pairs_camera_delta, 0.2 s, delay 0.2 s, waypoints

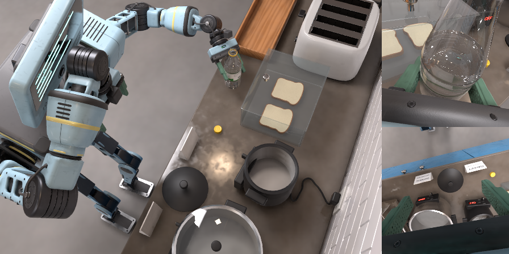R -210 -48 1051, 9 45 89, 43 -82 37, 110. L 166 -205 1495, 42 91 -2, -90 42 -12, 64. Camera 1367, -9 -45 -89

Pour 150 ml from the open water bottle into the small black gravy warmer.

R: position x=-1 y=+0 z=+0 | L: position x=-14 y=+23 z=-66 rotation rx=+0.9 ry=-4.1 rz=+2.5 grip=-10
